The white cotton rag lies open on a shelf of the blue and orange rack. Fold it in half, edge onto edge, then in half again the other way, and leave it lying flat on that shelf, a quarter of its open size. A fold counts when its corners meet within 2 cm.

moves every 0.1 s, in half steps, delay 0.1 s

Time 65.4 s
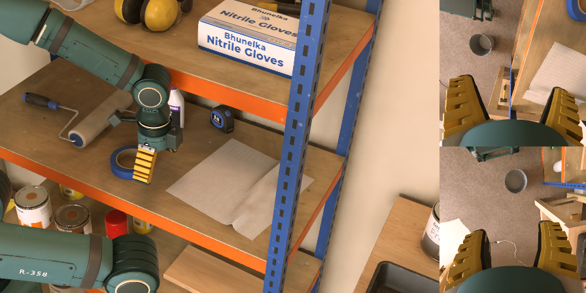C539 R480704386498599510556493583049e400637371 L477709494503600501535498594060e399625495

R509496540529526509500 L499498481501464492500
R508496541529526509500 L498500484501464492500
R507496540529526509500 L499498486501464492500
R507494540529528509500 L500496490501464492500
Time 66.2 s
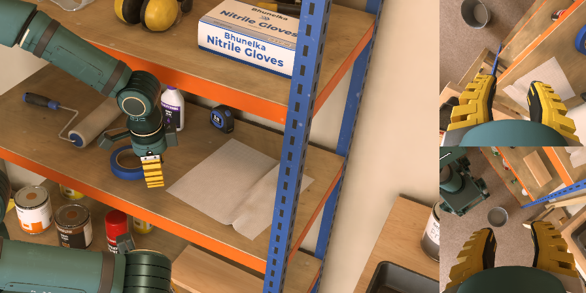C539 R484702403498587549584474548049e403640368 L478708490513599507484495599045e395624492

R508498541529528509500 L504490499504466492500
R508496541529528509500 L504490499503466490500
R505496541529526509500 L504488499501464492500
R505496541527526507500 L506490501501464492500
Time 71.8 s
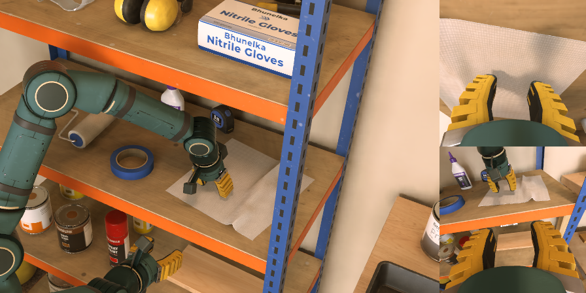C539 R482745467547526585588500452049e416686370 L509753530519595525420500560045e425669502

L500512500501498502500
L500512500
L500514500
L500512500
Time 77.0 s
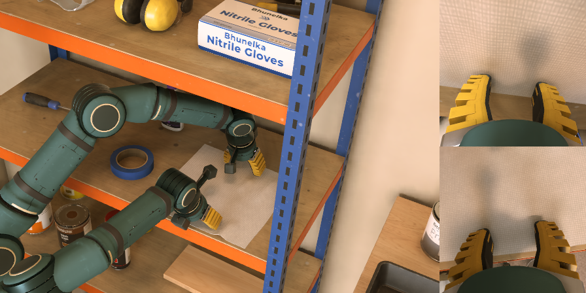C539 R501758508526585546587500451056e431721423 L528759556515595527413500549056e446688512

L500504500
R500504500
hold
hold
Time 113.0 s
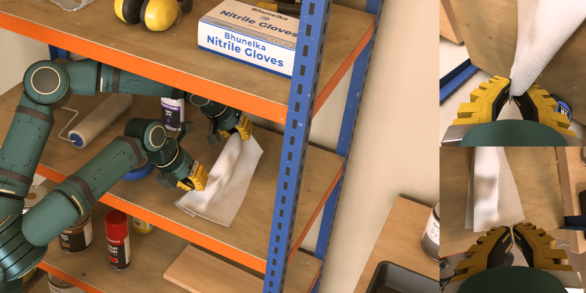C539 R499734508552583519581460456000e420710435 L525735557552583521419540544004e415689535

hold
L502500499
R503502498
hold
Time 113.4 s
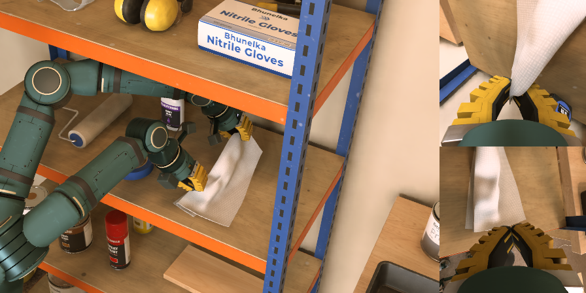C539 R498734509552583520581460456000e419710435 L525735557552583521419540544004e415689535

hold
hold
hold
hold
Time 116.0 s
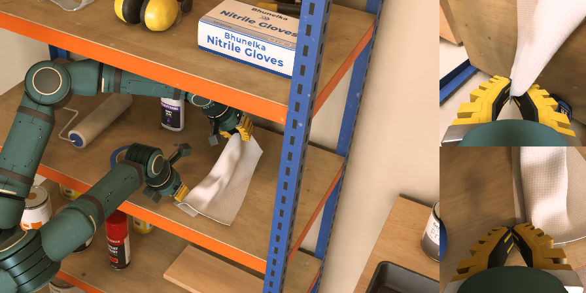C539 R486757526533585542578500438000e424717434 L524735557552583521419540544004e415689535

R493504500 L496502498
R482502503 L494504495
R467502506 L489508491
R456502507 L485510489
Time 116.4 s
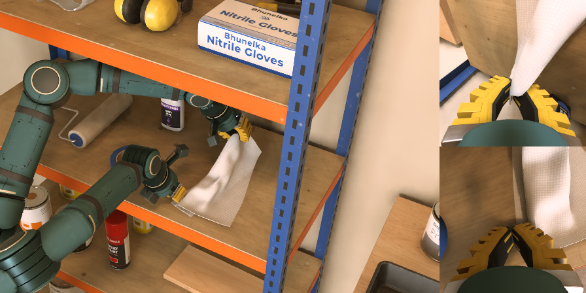C539 R483758526534584542578499438000e424716433 L523735556552583521419540544004e414688534

R447502509 L482512489e481494501
R445502510 L481512487e481494501
R451502511 L482512489e483492497
R455502510 L485510489e485490493
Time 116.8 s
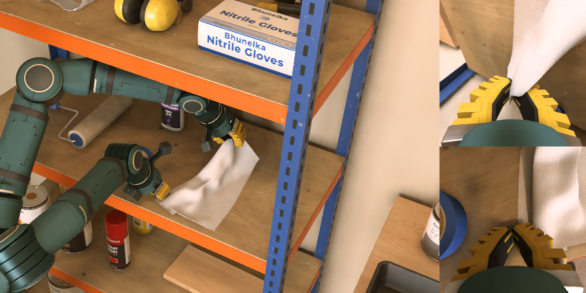C539 R472758528534584542578499438000e422709431 L519738553552583521419540544004e411687534

R465502506 L489508491e489492495
R475502506 L491506494e492494496
R488502504 Le496498498
hold
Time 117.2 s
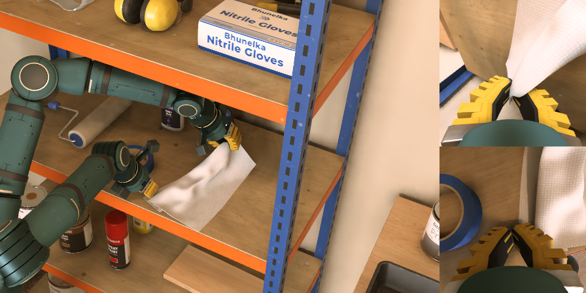C539 R467758529534584542578499438000e421707430 L517739552552583521419540544004e409685533

hold
hold
R500490500
R500476500500502503514
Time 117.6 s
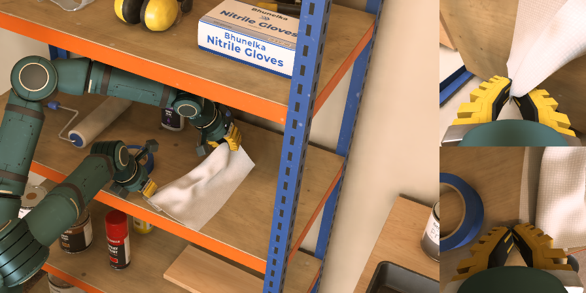C539 R466758529533585542578499438000e421707430 L517739552552583521419540544004e409685533

R503460498501506502512
R510454493500510500540
R526460481500512500540
R542474472498514501527
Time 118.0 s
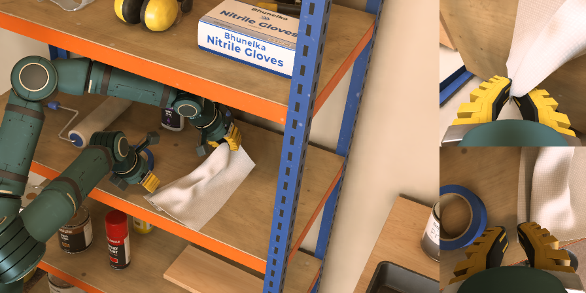C539 R468749528535585540575500433014e420704430 L517739552552583521419540544004e409685533

R549494469498514501500
R540510476500512500500
R525526487500508500500
R511538495
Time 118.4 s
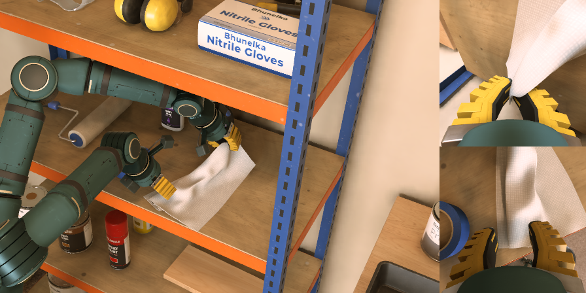C539 R476750523538585536569500428045e421705429 L517739552552583521419540544004e409685533

R503540498
R502534499
R503524498
R503516498
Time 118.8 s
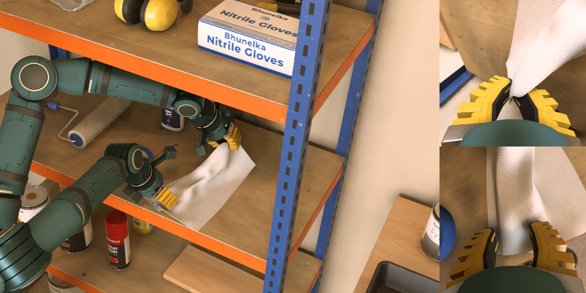C539 R477758522538585536569500427045e423708429 L517739552552583521419540544004e409685533

hold
R502504499
hold
hold
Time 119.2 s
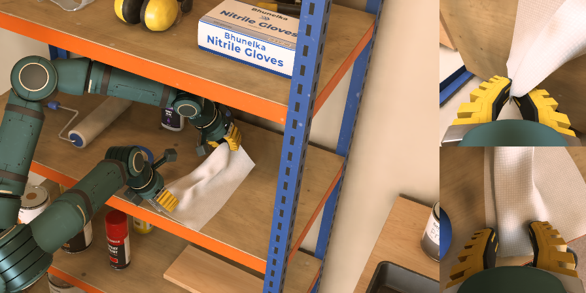C539 R477758522538585536569500427045e423708429 L517739552552583521419540544004e409685533

R502504499502500499508
R504506499502500499518
R508506497500496500500
R509506496500492500519
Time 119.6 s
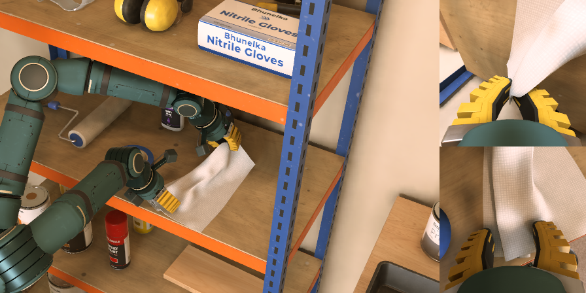C539 R478758522539585537569500427062e423708428 L517739552552583521419540544004e409685533

R513504493500492500500
R515504494500492500507 L500500500
R515504497500492500500
R515506497500490500506
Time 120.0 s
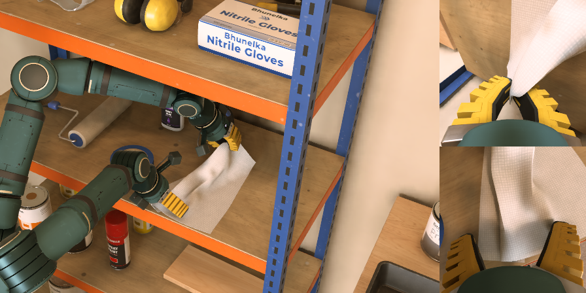C539 R481759521536585539573500431081e425710427 L517739552552583521419540544004e409685533

R514506499500490500500
R514506499500492500500
R511506502500492500500
R510506503500492500500
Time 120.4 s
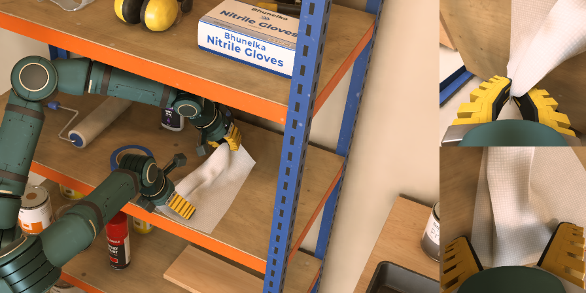C539 R484761521533585541578500437087e427714427 L517739552552583521419540544004e409685533

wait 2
R501504502
hold
R501502502
R501490502
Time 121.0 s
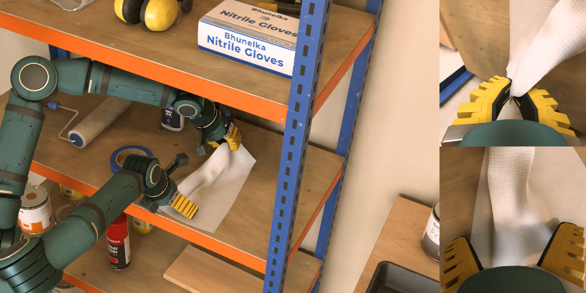C539 R484761521532585542579500439087e427715427 L517739552552583521419540544004e409685533

R500478500500500500490
R496466498502500499463
R492462496502500499460
R486470498500504500460
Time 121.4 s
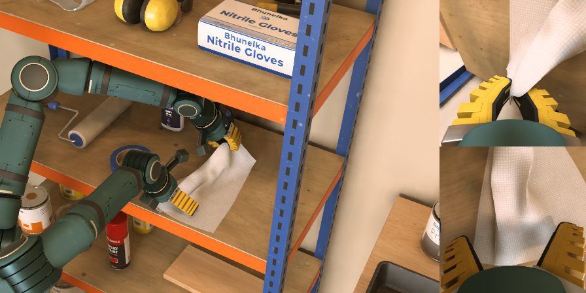C539 R484757521533585542579500439087e426713427 L517739552552583521419540544004e409685533

R480480500500508500500e486470498
R477496499500508500460
R478506496500504500478
R486522498
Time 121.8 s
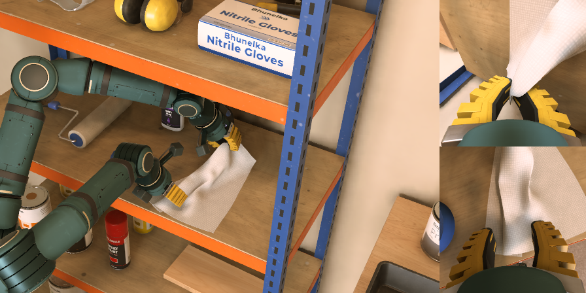C539 R481752521534584541577500436049e424708426 L517739552552583521419540544004e409685533

R494530499
R500530500
R500520500500500500509
R501510502
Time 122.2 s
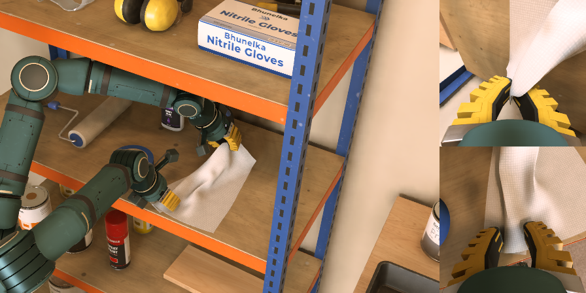C539 R479758520535585541576500435032e425708425 L517739552552583521419540544004e409685533

R503508500500500500520
R506508498498498501500
R511510495498494501526
R515508494500494500500
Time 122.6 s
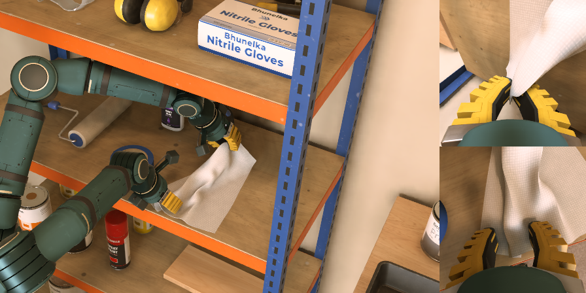C539 R480758520534585541577500436059e426709425 L517739552552583521419540544004e409685533

R515506494500494500507
R518508494500494500500
R516506498500492500507
R516508498500492500500
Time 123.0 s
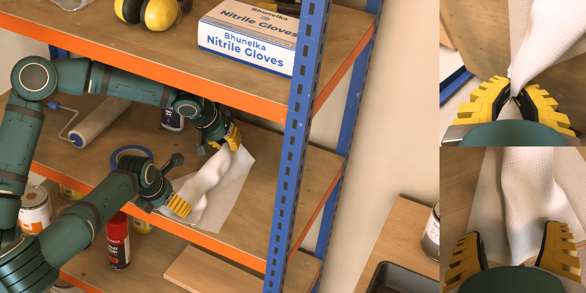C539 R483759519532585542580500439077e427712424 L517739552552583521419540544004e409685533

R514504499500494500507
R514506499500494500500
R514506502500494500500
R514506502500494500500
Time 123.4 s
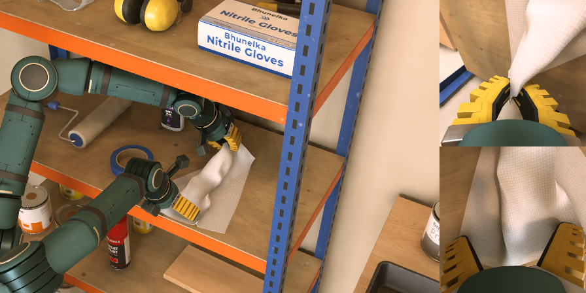C539 R486760519530585544583500444087e428715425 L517739552552583521419540544004e409685533

R511508505500494500500
hold
R502508503500498500500
hold
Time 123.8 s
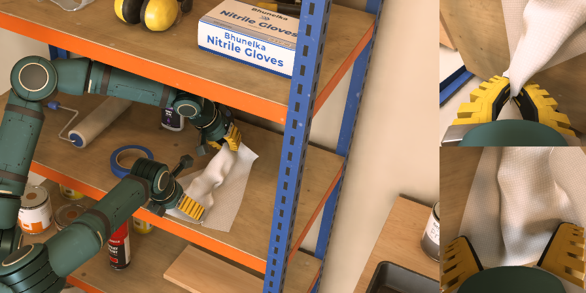C539 R487761519529585545584500446087e429717426 L517739552552583521419540544004e409685533

R501508502
hold
hold
hold
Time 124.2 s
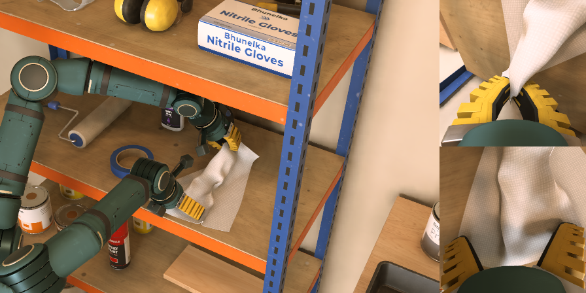C539 R487761519529585545584500446087e429717426 L517739552552583521419540544004e409685533

hold
R495508506500502500500
R488506511498504501500
R479506518498506501500
R471506521500508500500
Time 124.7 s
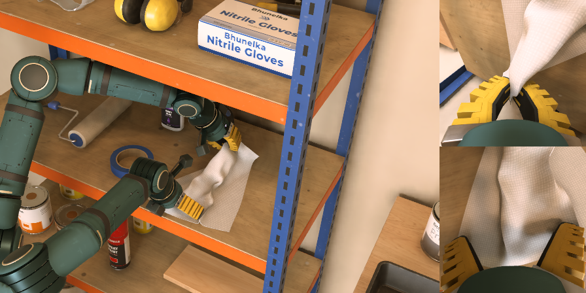C539 R487761520529585545584500445087e428717426 L517739552552583521419540544004e409685533

R468506521500510500500
R473506517500508500500
R479506515500506500500
R487504509
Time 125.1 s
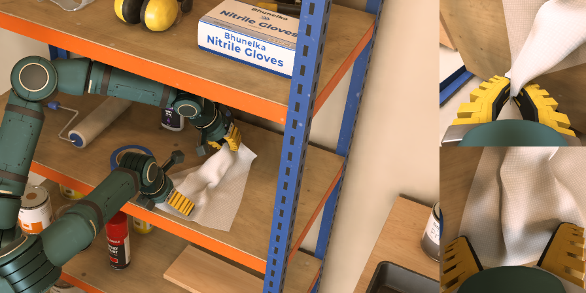C539 R481761524532585543580500441087e426714428 L517739552552583521419540544004e409685533

R491492504
R496478498498500501490
R504464485500496500490
R513462471500490500460
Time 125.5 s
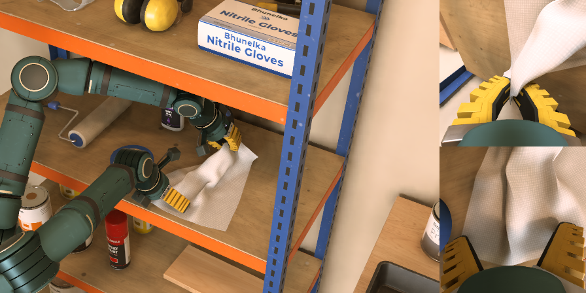C539 R479758524532585542580500440087e425712428 L517739552552583521419540544004e409685533

R529474462500484500460
R540490466500482500460
R540506476500488500474
R527518490
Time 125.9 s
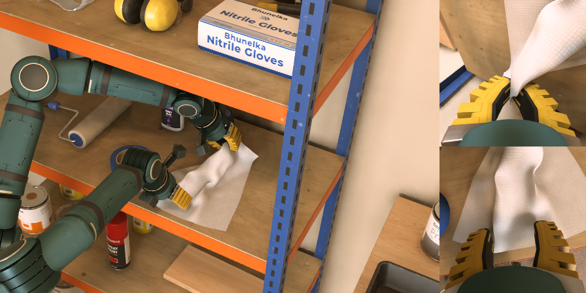C539 R485753517527585545586500448048e428714423 L517739552552583521419540544004e409685533

R512516499
hold
hold
R500500500
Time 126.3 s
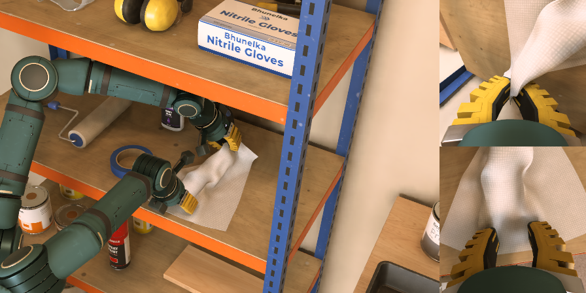C539 R488756517527585545586500449042e429716423 L517739552552583521419540544004e409685533

hold
hold
hold
hold
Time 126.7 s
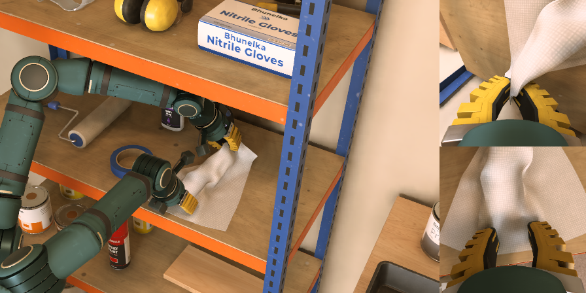C539 R488756517527585545586500449042e429716424 L517739552552583521419540544004e409685533

hold
hold
R498502501500498500500
R497506502501496502500
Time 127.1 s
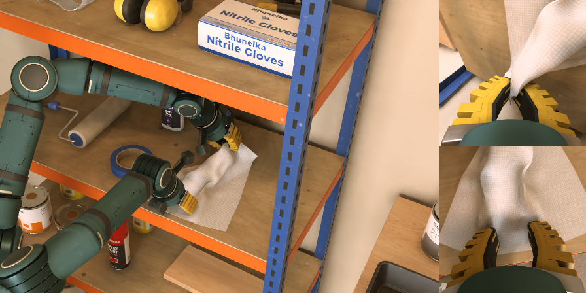C539 R488756517527585545586500449042e429716424 L517739552552583521419540544004e409685533

R496510501501496502500
R497512500
R498510501
R500508500500500500490
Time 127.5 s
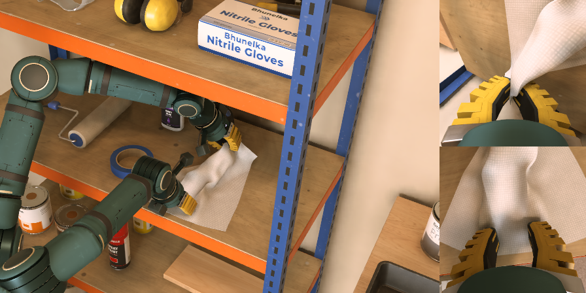C539 R487758517525585546587501451042e429716423 L517739552552583521419540544004e409685533

hold
R499506498500500500490
R499506498
R498506497500500500490
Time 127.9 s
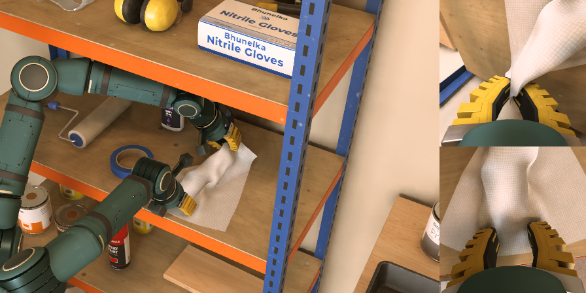C539 R487758517526585547587500451035e430716422 L517739552552583521419540544004e409685533

R500506497498500501490
R499506496498500501490
R499506498500500500490
R499506498500500500490
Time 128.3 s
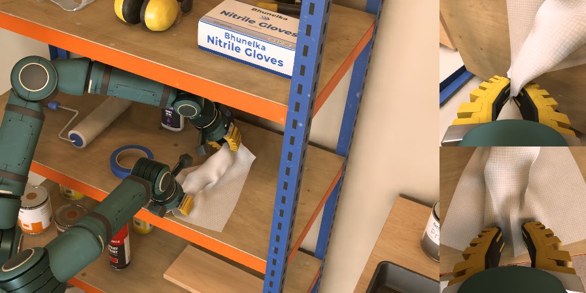C539 R487758516526585546587500451027e430716422 L517739552552583521419540544004e409685533

R499506498500500500490
R499506498498500501490
R500506500498500501490
R498506501498500501490
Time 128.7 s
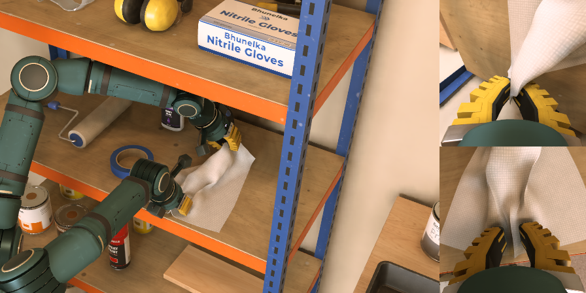C539 R487758516526585546587500451020e430715421 L517739552552583521419540544004e409685533

hold
hold
R501506502
R501506502500500500496
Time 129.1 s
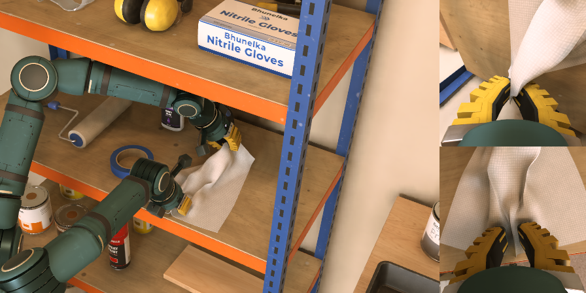C539 R486758516526585546587500451013e430715421 L517739552552583521419540544004e409685533

hold
hold
hold
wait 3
R500498500501500502507
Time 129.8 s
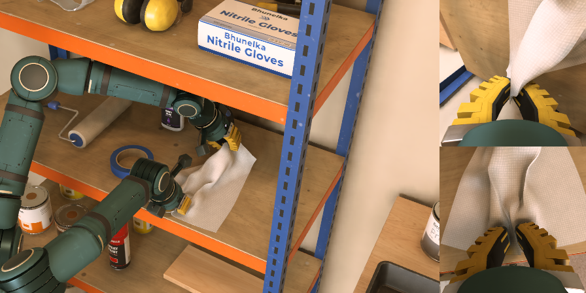C539 R486758516526585546587500451011e430715422 L517739552552583521419540544004e409685533

R501490502501500502531
R502484503
R502486506
R502494506
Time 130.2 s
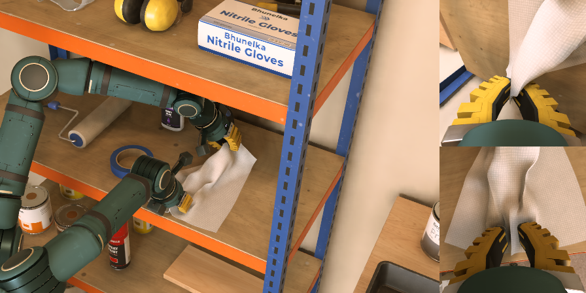C539 R487756516525585546587501451028e429715422 L517739552552583521419540544004e409685533

R505502506
R502510506
R500516503
R500516500499500498497
